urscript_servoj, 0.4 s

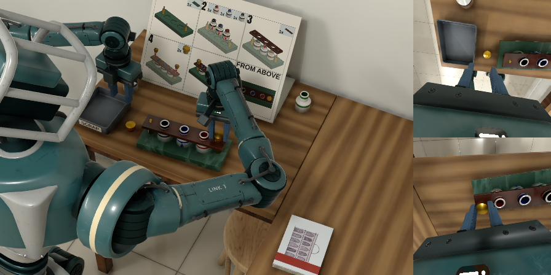R joints 70 32 -70 87 73 -98 -145, 509 -159 89, -1 -1 -100, -29 96 0, 26. L joints 77 30 -75 99 80 -100 66, 457 107 132, 0 0 -100, 0 -100 0, 37. Torso joints 355. Base. Camera -505 -719 1412, 56 33 -76, 53 -85 2
servoj([1.2201, 0.5586, -1.2223, 1.5240, 1.2678, -1.7175, -2.5393]) # right
rq_move(196) # right
servoj([1.3421, 0.5302, -1.3088, 1.7286, 1.3981, -1.7478, 1.1593]) # left
rq_move(170) # left
set_torso([0.355])
set_base([0.000, 0.000, 0.0000])

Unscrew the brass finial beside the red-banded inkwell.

servoj([1.2215, 0.5593, -1.2248, 1.5246, 1.2686, -1.7160, -2.5861]) # right
rq_move(206) # right
